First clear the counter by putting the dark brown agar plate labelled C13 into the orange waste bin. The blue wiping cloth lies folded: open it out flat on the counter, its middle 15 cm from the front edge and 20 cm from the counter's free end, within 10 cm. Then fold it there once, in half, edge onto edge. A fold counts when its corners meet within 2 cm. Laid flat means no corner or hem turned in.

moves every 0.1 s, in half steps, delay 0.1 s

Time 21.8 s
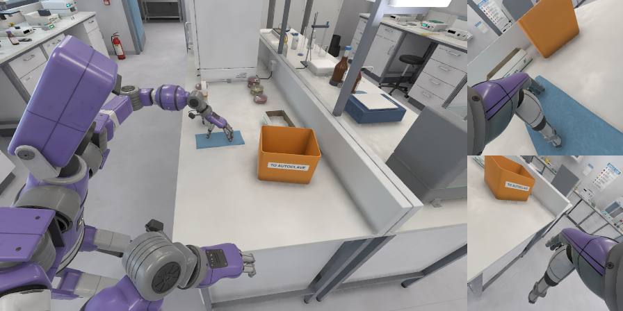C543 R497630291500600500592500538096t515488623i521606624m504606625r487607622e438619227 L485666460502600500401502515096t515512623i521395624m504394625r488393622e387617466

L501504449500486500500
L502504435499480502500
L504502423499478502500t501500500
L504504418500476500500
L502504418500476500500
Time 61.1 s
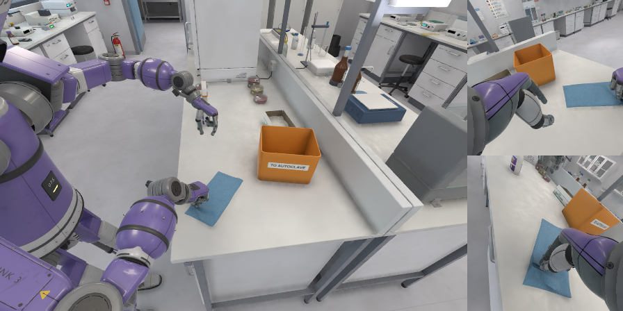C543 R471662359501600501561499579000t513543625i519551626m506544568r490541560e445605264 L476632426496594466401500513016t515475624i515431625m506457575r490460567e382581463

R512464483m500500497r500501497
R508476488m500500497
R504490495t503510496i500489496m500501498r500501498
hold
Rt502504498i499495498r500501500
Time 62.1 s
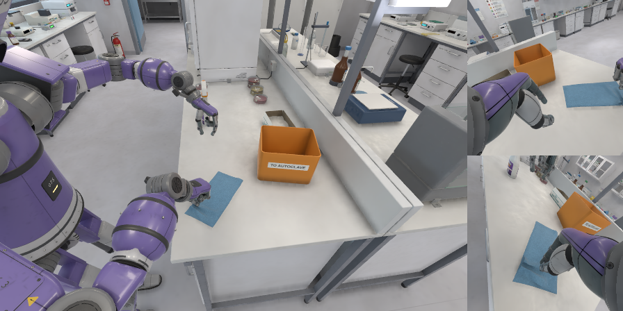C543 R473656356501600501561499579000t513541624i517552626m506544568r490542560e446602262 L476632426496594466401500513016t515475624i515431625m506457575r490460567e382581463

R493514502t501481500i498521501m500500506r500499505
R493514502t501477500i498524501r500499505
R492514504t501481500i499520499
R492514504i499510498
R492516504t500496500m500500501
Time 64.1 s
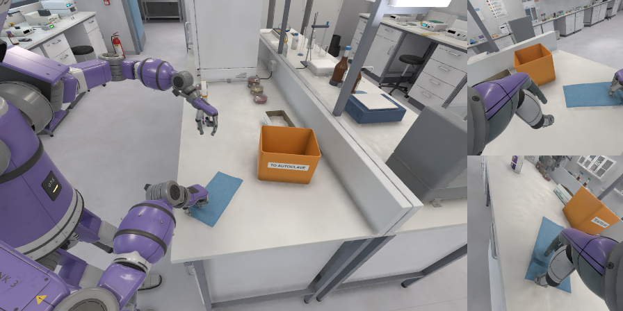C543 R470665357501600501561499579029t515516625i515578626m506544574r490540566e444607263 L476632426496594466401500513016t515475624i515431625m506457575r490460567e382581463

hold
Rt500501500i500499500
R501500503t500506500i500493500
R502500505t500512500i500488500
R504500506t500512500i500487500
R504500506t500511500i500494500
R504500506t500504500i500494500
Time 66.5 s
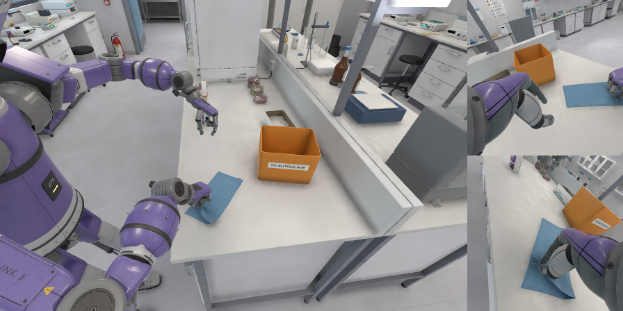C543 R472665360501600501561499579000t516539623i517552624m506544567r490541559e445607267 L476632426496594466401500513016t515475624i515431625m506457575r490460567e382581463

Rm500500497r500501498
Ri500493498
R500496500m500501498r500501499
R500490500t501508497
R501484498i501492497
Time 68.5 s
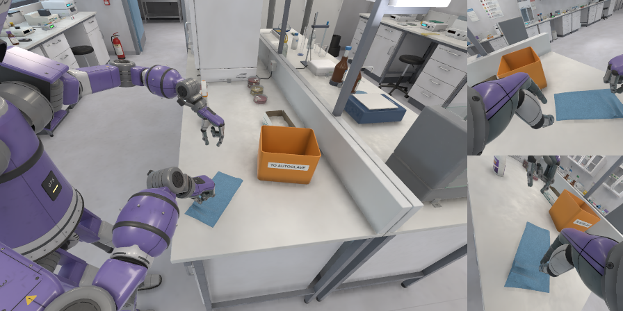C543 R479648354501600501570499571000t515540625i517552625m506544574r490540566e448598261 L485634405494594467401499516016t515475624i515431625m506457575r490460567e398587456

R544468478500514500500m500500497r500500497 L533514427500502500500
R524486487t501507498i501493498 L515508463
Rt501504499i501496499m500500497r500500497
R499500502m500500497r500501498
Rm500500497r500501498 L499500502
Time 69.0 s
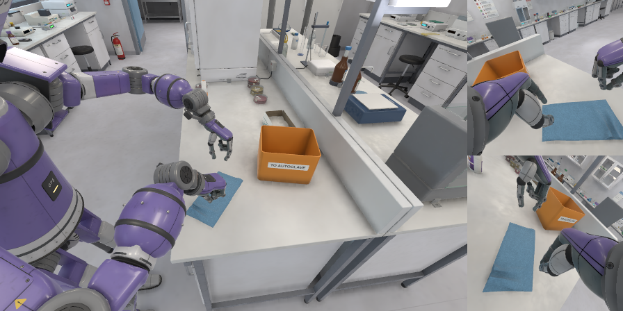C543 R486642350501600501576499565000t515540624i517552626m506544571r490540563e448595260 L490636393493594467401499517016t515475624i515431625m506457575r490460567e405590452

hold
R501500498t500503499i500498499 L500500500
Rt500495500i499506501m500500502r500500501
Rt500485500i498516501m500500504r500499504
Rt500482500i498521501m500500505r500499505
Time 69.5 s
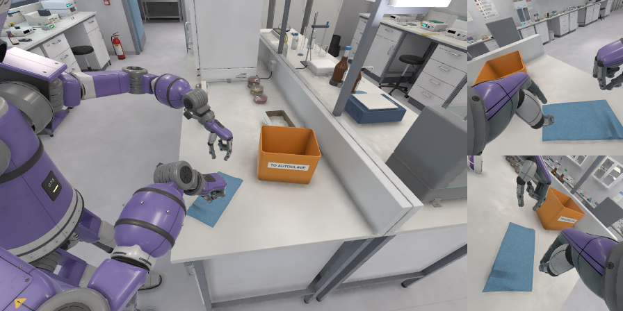C543 R486642350501600501576499566000t515539624i517554626m506544569r490541562e448595260 L490636393493594467401499517016t515475624i515431625m506457575r490460567e405590452

Rt500485500i498515499m500500504
Ri499508499
Ri500502499
hold
hold
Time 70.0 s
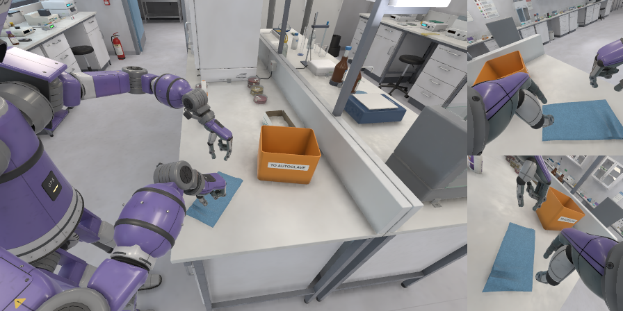C543 R486642350501600501576499566022t515521624i515572625m506544574r490540566e448595260 L490636393493594467401499517016t515475624i515431625m506457575r490460567e405590452

hold
R496504505500498500500
R487516512500494500500
R478526520500490500500
R472534524500488500500
R467538526500486500500
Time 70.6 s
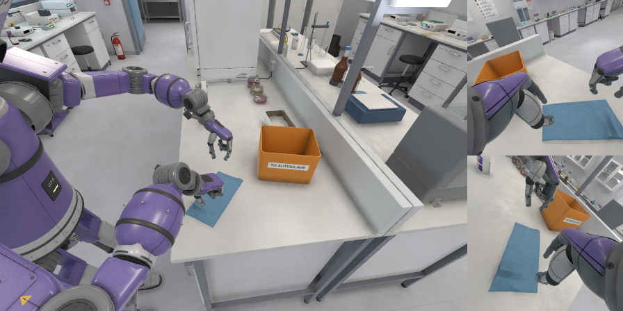C543 R482647354501600501571499570022t515521624i515572625m506544574r490540566e448598262 L490636393493594467401499517016t515475624i515431625m506457575r490460567e405590452

R464540530500486500500
R468538529500486500500
R468540529500486500500
R472536524500488500500
R480532514500492500500
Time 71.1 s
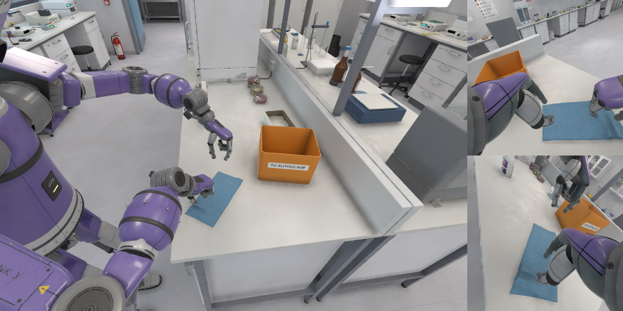C543 R474657361501600501562499578022t515521624i515572625m506544574r490540566e447604267 L490636393493594467401499517016t515475624i515431625m506457575r490460567e405590452

R491526507
R497522501
R500522500
R500520500
R500516500
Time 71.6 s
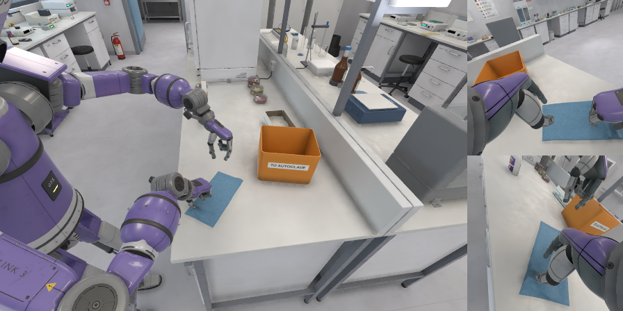C543 R472663362501600501561499579022t515521624i515572625m506544574r490540566e446607268 L490636393493594467401499517016t515475624i515431625m506457575r490460567e405590452

R500514500
R500512500
hold
hold
hold
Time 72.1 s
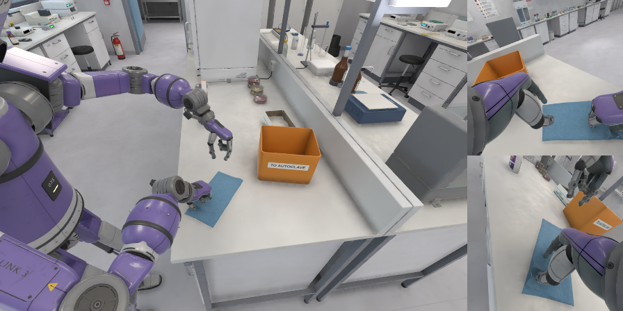C543 R472666362501600501561499579022t515521624i515572625m506544574r490540566e446608268 L490636393493594467401499517016t515475624i515431625m506457575r490460567e405590452

R501500503t500505500i500495500
R502500505t500506500
R504500506i500495500
R505500504t500505500i500495500
R503500503t500502500i500498500
R503500503t501507498i501492498m500500499r500500499
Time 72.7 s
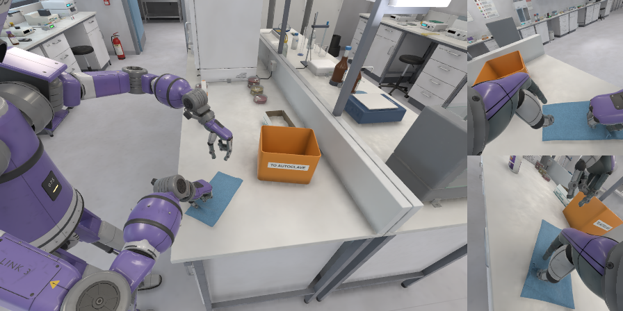C543 R473666363501600501561499579011t515528624i515565626m506544574r490540566e446608270 L490636393493594467401499517016t515475624i515431625m506457575r490460567e405590452

R503500503t500501500i500498500m499500500r500501500
R504500506t500504499i500495499r500500499
Rt501510497i501491497m500500497r500500498
Rt500500501i500501500m500500501r500500501
Rt500501500i500499500m501500500r500500501
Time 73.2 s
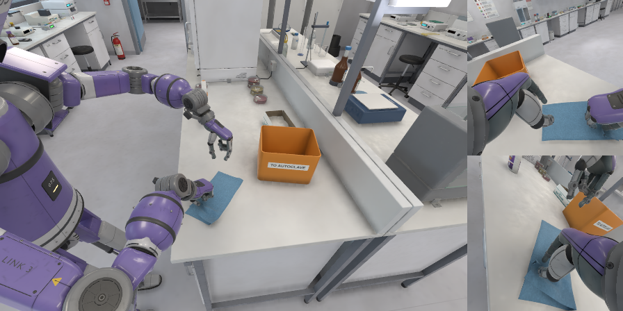C543 R474666364501600501561499579000t516536622i516556623m506544572r490540565e446608271 L490636393493594467401499517016t515475624i515431625m506457575r490460567e405590452

Rt499494502i499507502m500500502
hold
Rt500501501i500501501
R500502500t500505501i500497501
Rt500505500
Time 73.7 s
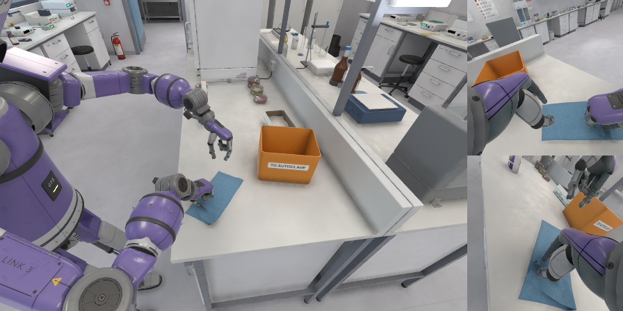C543 R474666364501600501561499579004t515533625i516561626m506544574r490540566e446608270 L490636393493594467401499517016t515475624i515431625m506457575r490460567e405590452

R501502503t500506500i500495500
R503502503t500506500i501494500
R503502503i501494500
Rt500506500i501494500
Rt500508499i501493498
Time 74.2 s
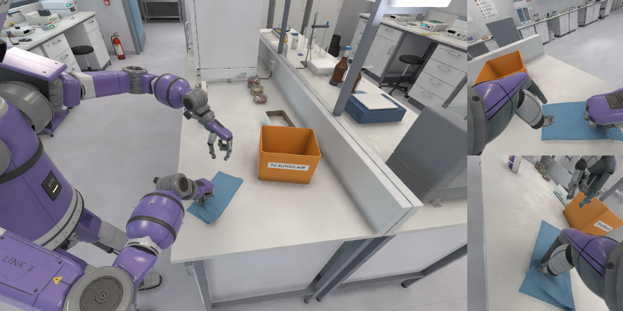C543 R474666365501600501561499579000t515539625i516555626m506544574r490540566e446608271 L490636393493594467401499517016t515475624i515431625m506457575r490460567e405590452

Ri501493498
Rt500505499i500496499
Rt501508497i501491498m500500499r500500499
Rt501513495i502486495m500500497r500500497
Rt502515494i503484494
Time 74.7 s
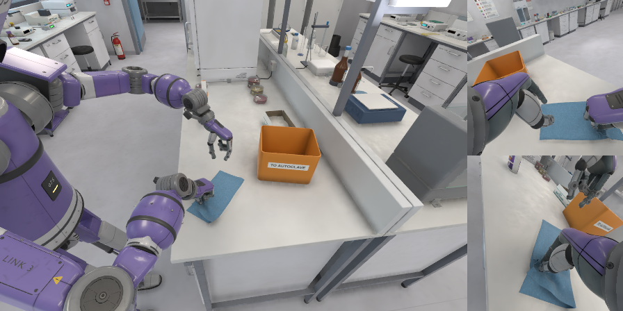C543 R474666365501600501561499579000t514540626i516554626m506544573r490540565e447608271 L490636393493594467401499517016t515475624i515431625m506457575r490460567e405590452

Rm500500497r500500497
Rm500500497r500500497
Rm500500497
R500494500m500500497r500500497
R499486497m500500497r500500497
R502474494m500500497
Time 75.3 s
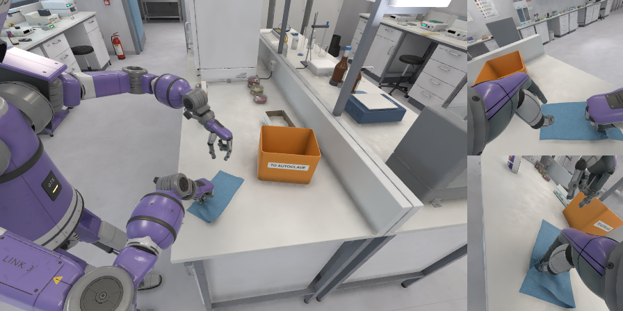C543 R474665365501600501561499579000t515540625i517553626m506544568r490540560e447607271 L490636393493594467401499517016t515475624i515431625m506457575r490460567e405590452

R503468491m500500497r500501497
R505466487m500500497
R505472487
R505480493m500501498r500501499
hold
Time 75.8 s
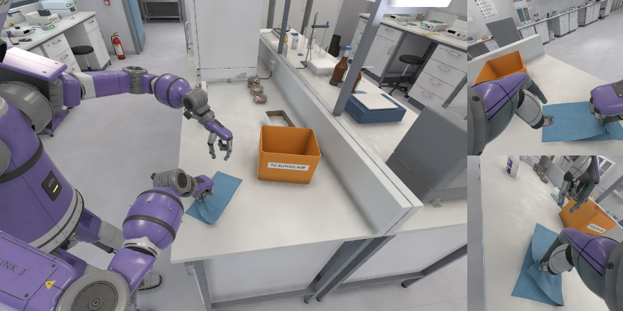C543 R475658362501600501561499579000t515540625i517553626m506544564r490541557e448603268 L490636393493594467401499517016t515475624i515431625m506457575r490460567e405590452

Rr500502499
hold
hold
hold
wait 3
R509484493500504500500 L508504488
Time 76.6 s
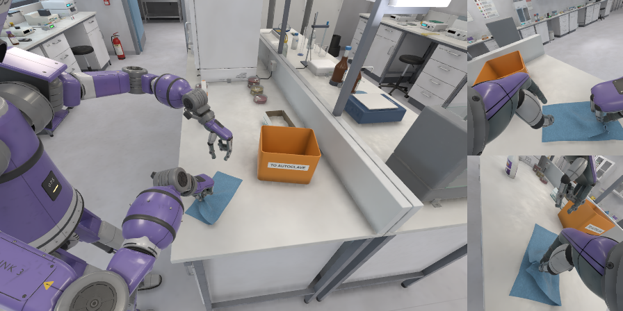C543 R475657362501600501561499579000t515540625i517553626m506545563r490543555e448603268 L490636393493594467401499517016t515475624i515431625m506457575r490460567e405590452

R521466484500510500500 L517508476500502500500
R532452477500516500500 L520512473
R537448473500518500500 L516516478500502500500
R544452471500520500500 L508512488
R556458467500522500500
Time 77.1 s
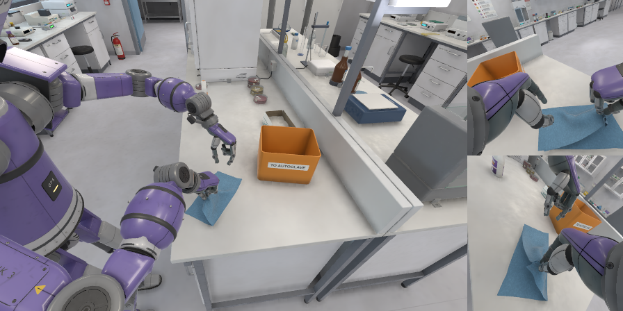C543 R482647357501600501570498572000t515540625i517553626m506545563r490543555e449597264 L494639388493594467402499518016t515475624i515431625m506457575r490460567e410592449

R566470464499522502500
R571484462499522502500
R576500459500522500500
R573514462501522498500
R570526466499522497500
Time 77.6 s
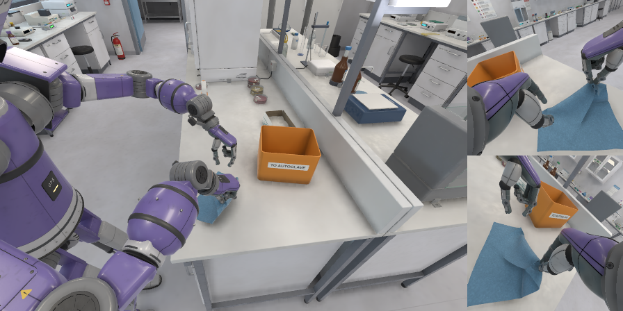C543 R500643347500600501583499556000t515540625i517553626m506545563r490544555e450594263 L494639388493594467402499518016t515475624i515431625m506457575r490460567e410592449

R568534469498520499500
R563542474500520500500
R557544476501520498500
R550546478501520498500
R547546483500518500500
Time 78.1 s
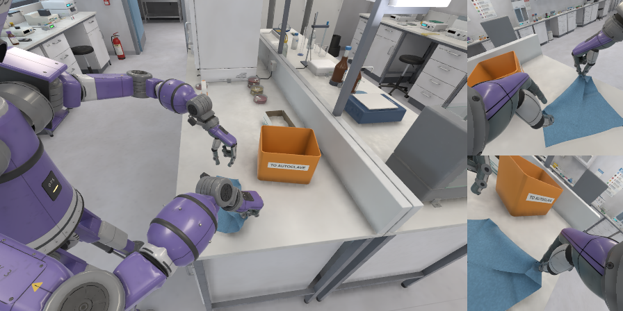C543 R517652339501600500592499540000t516540625i517553626m506545563r490544555e450598268 L494639388493594467402499518016t515475624i515431625m506457575r490460567e410592449

R539540486500514500500
R532534488499512497500
R518522492
hold
hold
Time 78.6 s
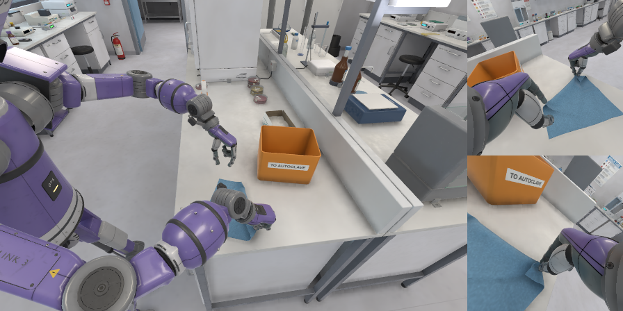C543 R524661336501600500595499530000t515540625i517553626m506545563r490544555e451600273 L494639388493594467402499518016t515475624i515431625m506457575r490460567e410592449

hold
Ri502486495
Rt500508497i500493497m500499502r500499502
Rt500495499i499506499m500500506r500497506
Rt500485499i497518500m500499510r500498506
Rt500483499i498516499r500497507
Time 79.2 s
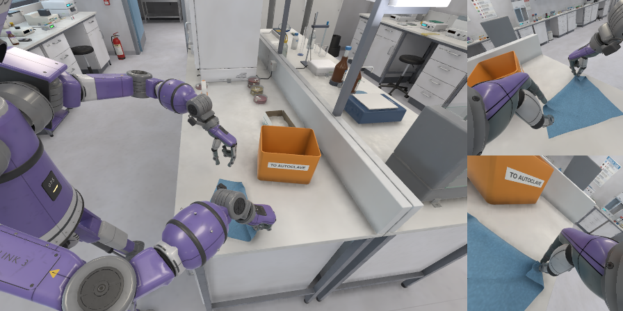C543 R524661336501600500595499530000t515536624i516558625m506544568r490541560e451600273 L494639388493594467402499518016t515475624i515431625m506457575r490460567e410592449

Rt500487500m500499505r500499506
Rt500495500i500503499m500500502
hold
Rm500500501
hold
R499496502500502500500
R493484502500506500500 L503508499
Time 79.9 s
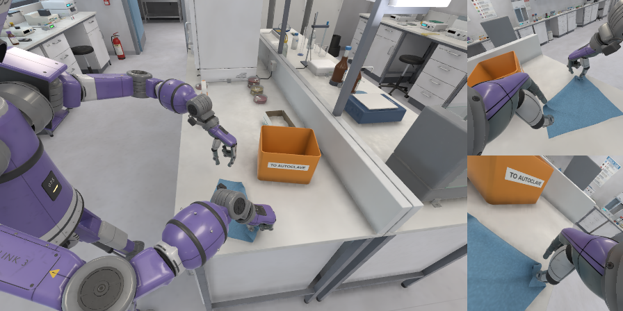C543 R524661336501600500595499530017t515524624i515569625m506543574r490540566e451600273 L494639388493594467402499518016t515475624i515431625m506457575r490460567e410592449

R482468502502512501500 L503518499499502502500
R465458502501520503500 L503528499
R449458505499526502500 L503530499500504500500
R431470509499530502500 L503528499
R418486511499534502500 L502524501500504500500
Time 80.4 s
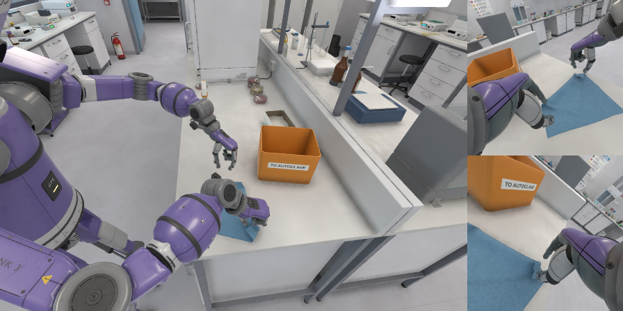C543 R516652337501600501599499515017t515524624i515569625m506543574r490540566e450598269 L495645388491594466402498520016t515475624i515431625m506457575r490460567e411595447

R405496510499534504500 L502520501500504500500
R405500510499534504500e491528507 L501518498500504500500
R404504512499534504500e492528516 L501518498502504501500
R409510512499534504500e501510522 L500522500502504501500
R429518509499526502500e508494518 L501528503
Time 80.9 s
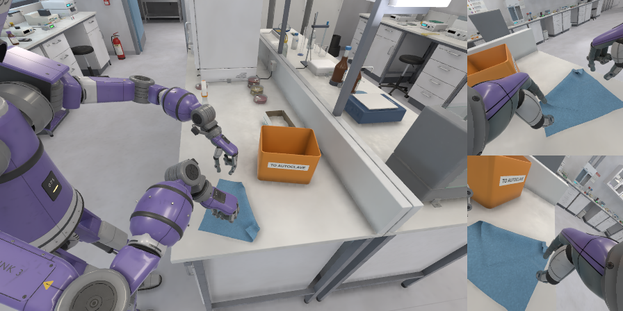C543 R492651340499600501599501484017t515524624i516569625m506543574r490540566e449603271 L495650387490594467403498524016t515475624i515431625m506457575r490460567e412597446

R447532506499516502500e507494515 L500542500500502500500
R473540505e507494511 L501544498
R491536501499502502500e506490508 L500536500
R498526499e503494503 L497526501
hold
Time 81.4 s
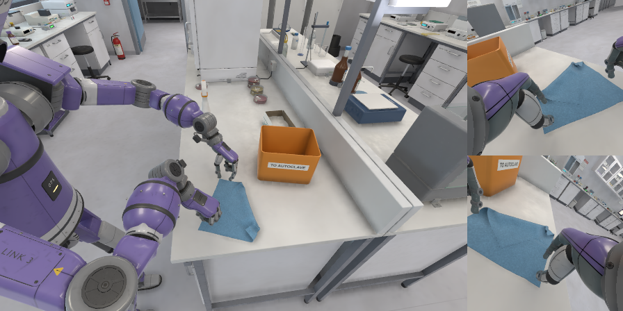C543 R483659341499600501596502474017t515524624i516569625m506543574r490540566e450601273 L495660388489594468403497525016t515475624i515431625m506457575r490460567e412601444

hold
hold
R500512500i500501500 L501510498t500498500i500502500m500500499r500500499
R498522499499500497500t500506499i500496499m500500499r500500499 L499522497t500493499i501506499m500500498r500500498
R497528501t500501500i499500500m499500500r500501500 L498528495499500497500t500498500i500502500m500499500r500500499
